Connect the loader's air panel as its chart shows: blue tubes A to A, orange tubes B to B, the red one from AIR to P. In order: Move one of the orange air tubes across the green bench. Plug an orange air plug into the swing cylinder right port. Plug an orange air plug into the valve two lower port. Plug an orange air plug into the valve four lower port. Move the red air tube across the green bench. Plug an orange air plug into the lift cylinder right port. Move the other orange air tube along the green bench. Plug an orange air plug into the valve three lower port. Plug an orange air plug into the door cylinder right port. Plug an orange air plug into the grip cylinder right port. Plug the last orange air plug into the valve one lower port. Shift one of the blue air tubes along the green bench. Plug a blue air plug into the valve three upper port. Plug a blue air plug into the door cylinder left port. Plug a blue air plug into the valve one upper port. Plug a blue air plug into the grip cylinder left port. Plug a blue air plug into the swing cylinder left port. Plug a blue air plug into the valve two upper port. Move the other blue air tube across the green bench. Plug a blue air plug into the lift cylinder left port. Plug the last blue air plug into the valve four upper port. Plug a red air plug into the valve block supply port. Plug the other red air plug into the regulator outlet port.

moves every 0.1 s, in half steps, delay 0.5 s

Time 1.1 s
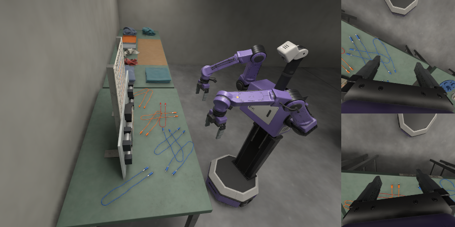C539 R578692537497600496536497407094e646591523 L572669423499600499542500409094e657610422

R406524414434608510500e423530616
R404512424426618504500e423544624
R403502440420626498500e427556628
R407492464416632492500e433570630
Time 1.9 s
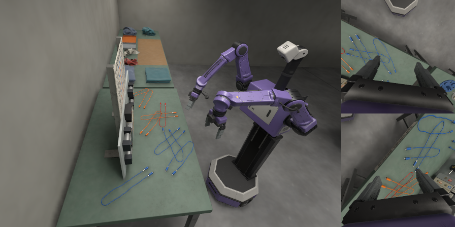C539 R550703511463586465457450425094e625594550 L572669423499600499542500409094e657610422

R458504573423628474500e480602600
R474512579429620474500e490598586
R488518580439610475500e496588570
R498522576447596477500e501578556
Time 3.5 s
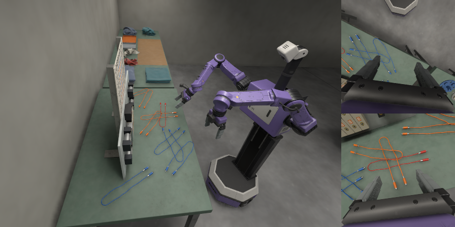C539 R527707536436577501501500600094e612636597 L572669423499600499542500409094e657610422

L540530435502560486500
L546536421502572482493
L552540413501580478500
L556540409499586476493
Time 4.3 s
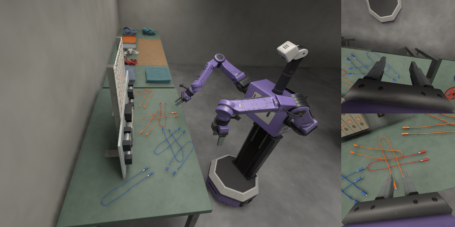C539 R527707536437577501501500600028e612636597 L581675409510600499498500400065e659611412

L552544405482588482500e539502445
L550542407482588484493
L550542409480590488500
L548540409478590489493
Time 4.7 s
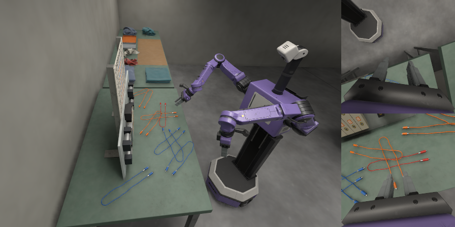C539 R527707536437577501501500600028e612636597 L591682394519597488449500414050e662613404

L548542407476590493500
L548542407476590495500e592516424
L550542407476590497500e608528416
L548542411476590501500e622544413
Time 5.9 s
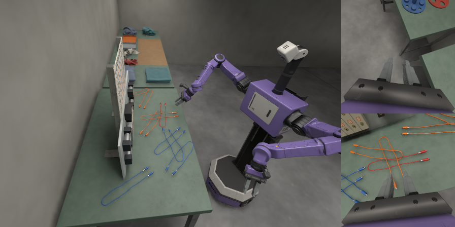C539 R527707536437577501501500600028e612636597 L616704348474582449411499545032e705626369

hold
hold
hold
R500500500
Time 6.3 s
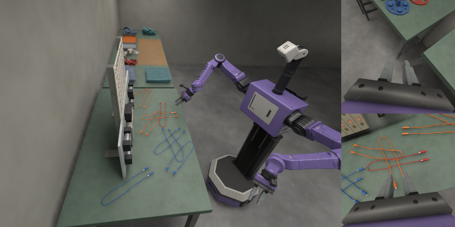C539 R527707536437577501501500600028e612636597 L620707342460578452423499564028e719636365

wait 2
B500500497
B500500487
B500500472
R500500504 L498498504 B500500457
B500500445
R500502506 L496498504 B500500435
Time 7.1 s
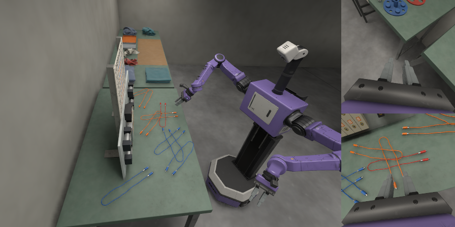C539 R527707536437577501501500600028e612636597 L620707342459577452424500565028e720637365

L498500502 B500500429
B500500426
B500500426
B500500429
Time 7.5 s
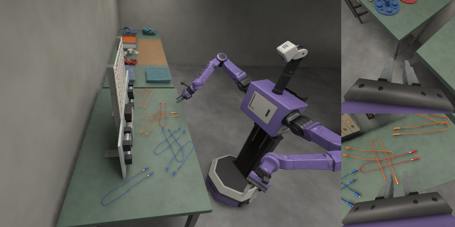C539 R531707552437577507511500599028e624636606 L606707350454577456431500572028e704637363

B500500436
B500500445
B500500456
B500500469
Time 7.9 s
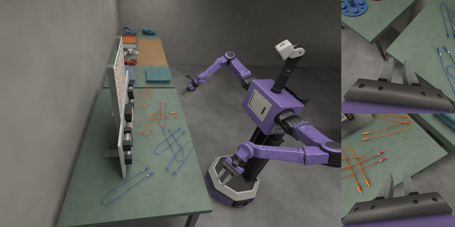C539 R547707587440577520532500595028e650637620 L576707373446577467447500585028e675637366

R498498496 L501500497 B500500484
R497498495 L503500496 B503500497
B511500505
L500502496 B522500510
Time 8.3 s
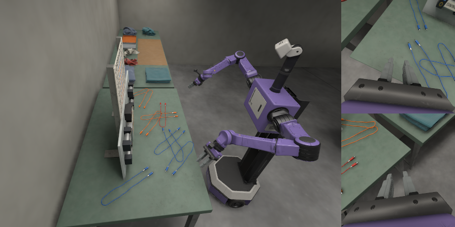C539 R566707613444577531548500588028e672637627 L556707398441577477464500593028e653636372

B534500513
B544501517
B552501521
R496502497500500500500 B558501523
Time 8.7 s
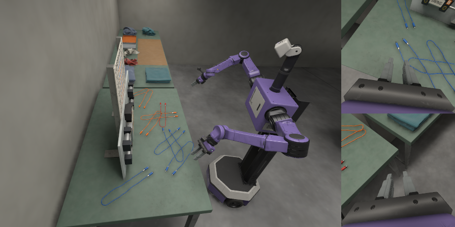C539 R570707618445577533552500586028e672636628 L552707404440577479467500595028e649637373

B563501523
B566502526
B568502526
B567502525
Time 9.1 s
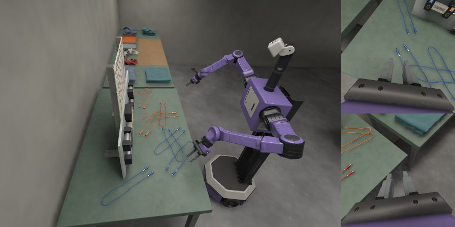C539 R549707613444577530548500588028e648636627 L540707398441577477463500593028e638637372

B563501523
B558501522
B551501519
B543501517
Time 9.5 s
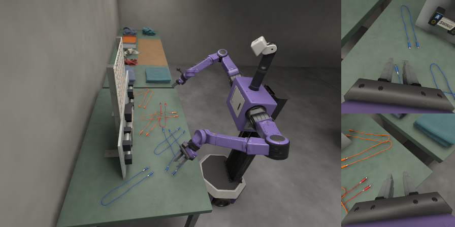C539 R513707603442577526541500591028e611636625 L521707388443577473456500590028e619637369

R503498503 B533501512
B523500508
B511500503
R507496502
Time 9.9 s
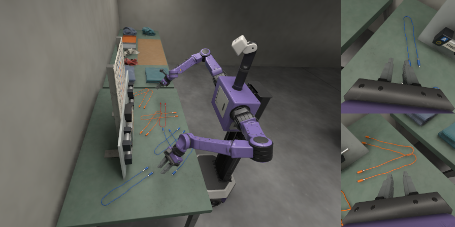C539 R480707592441577522535500594028e577636620 L502707378445578469450500587028e603637366

hold
hold
hold
hold
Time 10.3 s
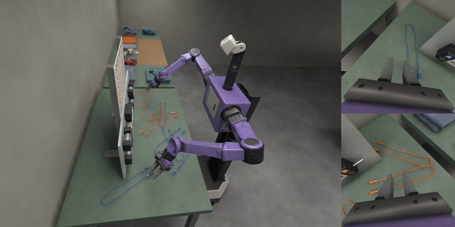C539 R464708586440577520532500595028e564636618 L493708372446578467448500585028e596637364

hold
hold
hold
E512501
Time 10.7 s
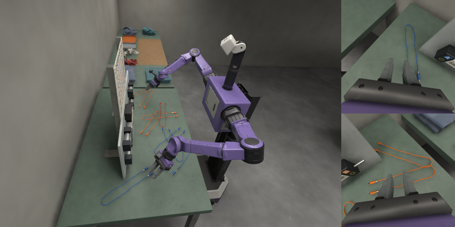C539 R465707586440577520532500595028e564636618 L494707372446577467448500585028e596637364

E538504
E569507
E590510
E591510
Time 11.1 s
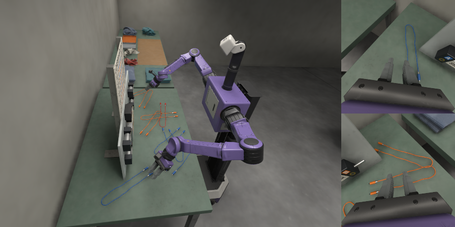C539 R464707586440577520532500595028e564636618 L494707372446577467448500585028e596637364

E570507
hold
hold
hold
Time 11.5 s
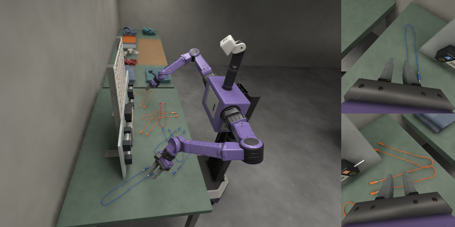C539 R464707586440577520532500595028e564636618 L494707372446577467448500585028e596637364

hold
hold
hold
hold
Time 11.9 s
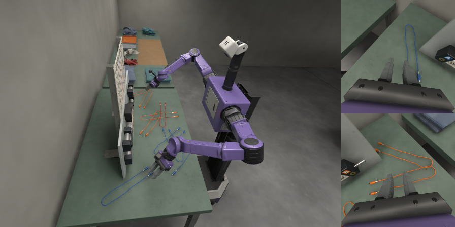C539 R464707586440577520532500595028e564636618 L494707372446577467448500585028e596637364

R499502486500494498500
R498504469498486498500
R495508438499474496500
R494512411499462494500
R494516379500450490500
R493520354498438487500
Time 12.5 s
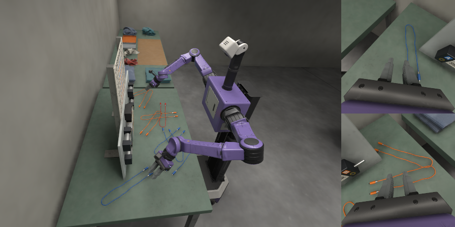C539 R464707585440577520531500595028e564636618 L494707372446577467448500585028e596637364

R492522336498430487500
R489524329501426486500
R491526331500428488500
R493528340502430488500
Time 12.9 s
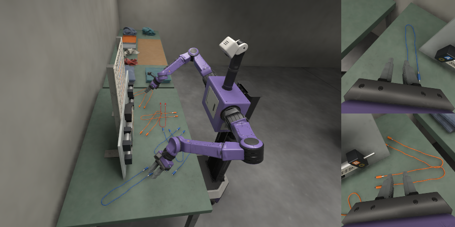C539 R463709573440579509513499599028e559634614 L494707372446577467447500585028e596637364

R498534361502440490500
R499542386501450492500
R500546425501466494500
R500546457498480498500
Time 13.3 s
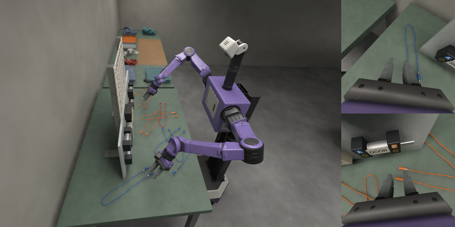C539 R461713545447584487474499597028e547630604 L494707372446577467447500585028e596637364

R499534482
hold
R500506498500498500500
hold
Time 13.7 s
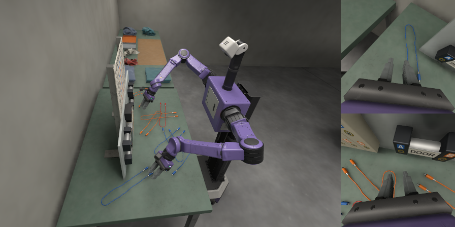C539 R460720524458587474447500585028e536633593 L494707372446577467447500585028e596637364

hold
hold
R498514502500502500496
R496530501
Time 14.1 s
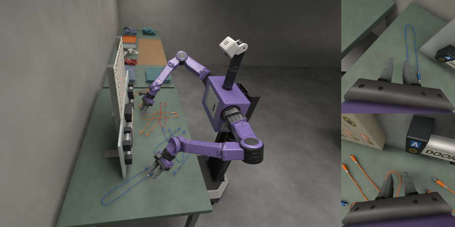C539 R460724522459587472444500583028e534635592 L494707372446577467448500585028e596637364

R496544499500504500500
R496550499500504500506
R498546500
R500538500
R500524500
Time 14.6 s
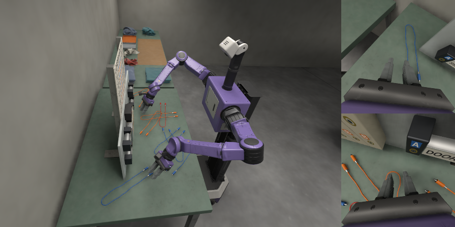C539 R459725522459587472444500583028e533636591 L494707372446577467448500585028e596637364

R500512500500500500476
hold
hold
R500502500
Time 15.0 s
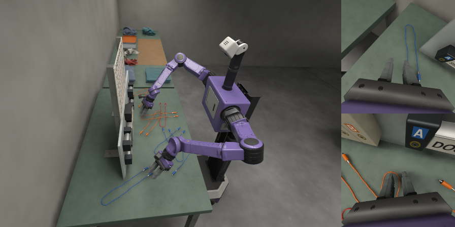C539 R459733522459587473445500584024e531639589 L494707372446578467448500585028e596637364

hold
hold
R500498500
R500482500
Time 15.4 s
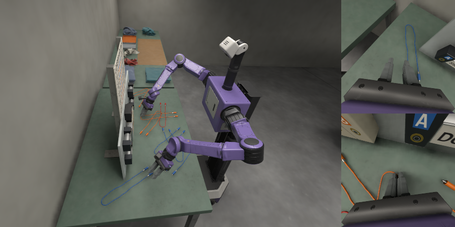C539 R459735522459587473445500584002e531640589 L494707372446577467448500585028e596637364

R500460498
R504436499
R509422498502502498500
R510412500503504496500
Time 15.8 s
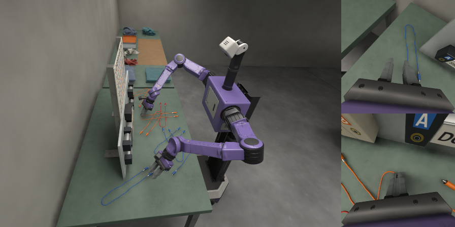C539 R459735522459587473445500584002e531640589 L494707372446577467448500585028e596637364

R514408501505504493500
R515398505506504491500
R521386506506506489500
R527364507507508487500
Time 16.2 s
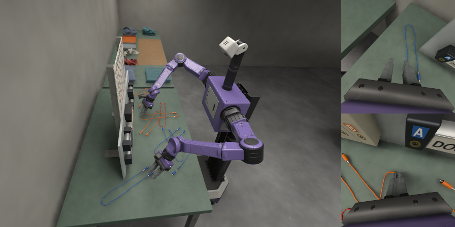C539 R459728522459587473446500584002e533636591 L494707372446577467448500585028e596637364

R535348509509508485500
R537338507509508483500e545430490
R538336505509510483500
R541336500510510481500
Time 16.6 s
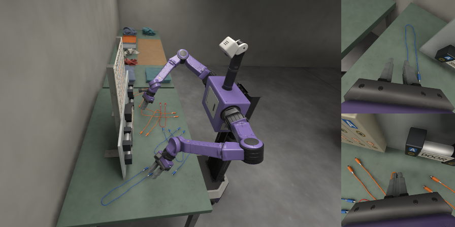C539 R461713522461589476448500585002e538628592 L494707372446578467448500585028e596637364

R547338497509512483500
R569354491509512483500
R582380487507512487500
R567422490506508491500
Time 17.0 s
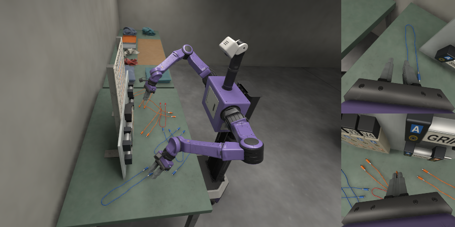C539 R467688524467593482452500588002e545618592 L494707372446577467448500585028e596637364

R540460493
hold
R502498500
hold
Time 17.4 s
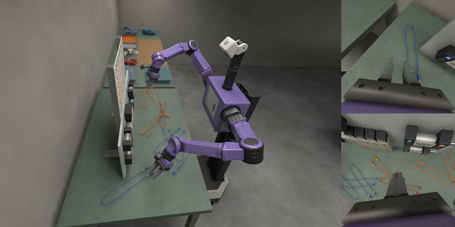C539 R475663523475596488458500591002e552608589 L494707372446577467447500585028e596637364

hold
hold
hold
hold
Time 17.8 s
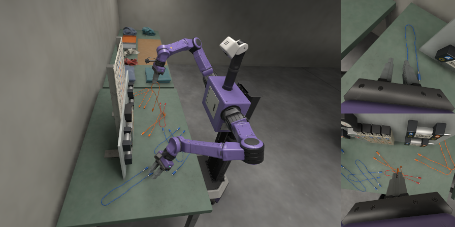C539 R482656522477597491460499592002e555606588 L494707372446577467448500585028e596637364

hold
hold
hold
hold
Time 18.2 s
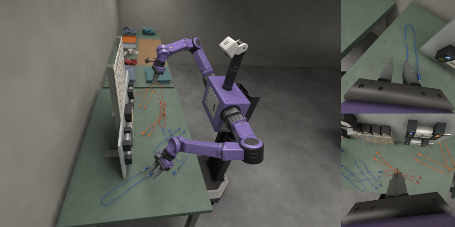C539 R482656522477597491460499592002e555606588 L494707372446577467448500585028e596637364

hold
hold
hold
hold
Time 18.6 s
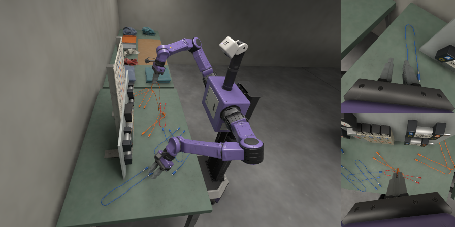C539 R482656522477597491460499592002e555606588 L494707372446577467448500585028e596637364

hold
hold
hold
hold
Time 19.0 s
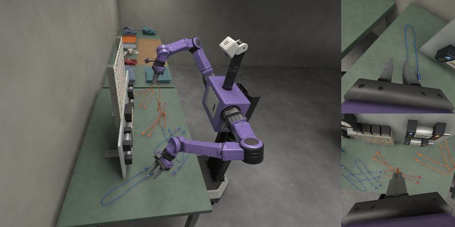C539 R482656522477597491460499592002e555606588 L494707372446577467448500585028e596637364

hold
hold
hold
hold
